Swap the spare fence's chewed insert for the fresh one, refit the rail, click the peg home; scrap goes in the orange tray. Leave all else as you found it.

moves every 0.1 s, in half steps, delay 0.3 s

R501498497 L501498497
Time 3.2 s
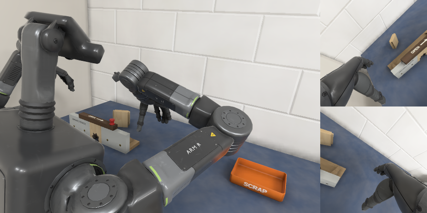C521 R495584428497600500566502575096t515488623i521606624m504606625r487607622l472604602e543559366 L390580490499600499434499425096t515512623i521394624m504394625r487393622l472396602e337594445

hold
L503498497
L506500498499500498500
L511502500499500496500e506506504
L517504500496500495500e509508507
L522504500496500495500e512508510
L528506500496500495500e515510511
L533508502495500493500e518512513
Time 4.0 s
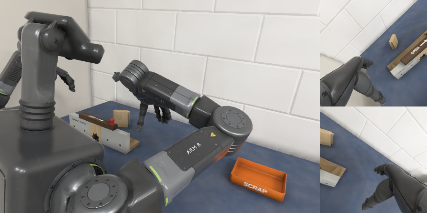C521 R495584428497600500566502575096t515488623i521606624m504606625r487607622l472604602e543559366 L392580490501600498434499425096t515512623i521394624m504394625r487393622l472396602e337594445

L539508502493502492500e521512516
L543506501493502492500e524508519
L549506500493502492500e527510520
L555506498493502492500e529508521
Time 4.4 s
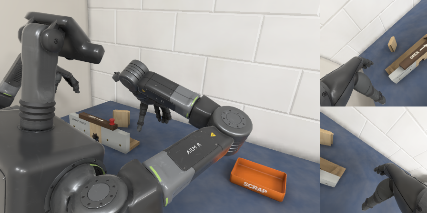C521 R495584428497600500566502575096t515488623i521606624m504606625r487607622l472604602e543559366 L398582491505600495433499425096t515512623i521394624m504394625r487393622l472396602e341596448

L561504498493502492500e533508524
L567500496493504492500e536502527
L573498494495504491500e539500528
L573494489495506493500e540496527
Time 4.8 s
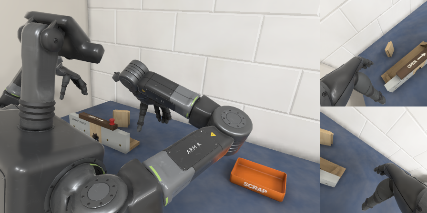C521 R495584428497600500566502575096t515488623i521606624m504606625r487607622l472604602e543559366 L408584491510599489432498427096t515512623i521394624m504394625r487393622l472396602e346597452

L576492486496506495500e543492529
L577488483497506497500e543484529
L578488481497504499500e540478527
L578484479497504499500e540472527
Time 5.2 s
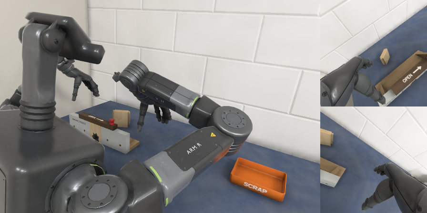C521 R495584428497600500566502575096t515488623i521606624m504606625r487607622l472604602e543559366 L423584490513598484429498429096t515512623i521394624m504394625r487393622l472396602e354596458

L575484478500504500500e540468526
L572482475501504502500e536462523
L567480474503502503500e533456520
L563480474503500503500e534454517
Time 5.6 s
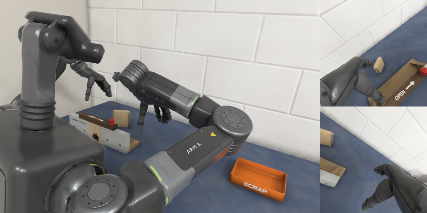C521 R495584428497600500566502575096t515488623i521606624m504606625r487607622l472604602e543559366 L439582486513597482427497432096t515512623i521394624m504394625r487393622l472396602e363590464

L557482476506500504500e531452514
L549482477507500506500e528450511
L543484479508498505500e524450508
L538484481508496505500e521448505
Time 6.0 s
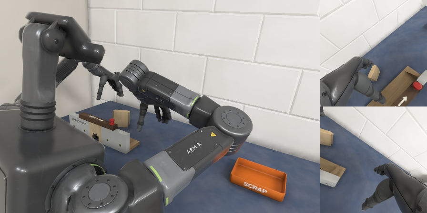C521 R495584428497600500566502575096t515488623i521606624m504606625r487607622l472604602e543559366 L452579482510598483426496432096t515512623i521394624m504394625r487393622l472396602e370581468

L533486485508494505500e516452502
L525484488508494505500e513450499
L520486490508494505500e512454498
L516486492508494505500e511454496
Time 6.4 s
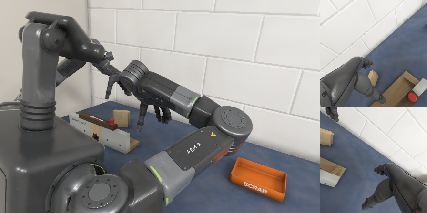C521 R495584428497600500566502575096t515488623i521606624m504606625r487607622l472604602e543559366 L461576479505599489428496431096t515512623i521394624m504394625r487393622l472396602e375570469

L513490495508494505500e509464496
L511490496508494503500e505468496
L507492497505494502500e505472496
L506490498505496502500e502474493
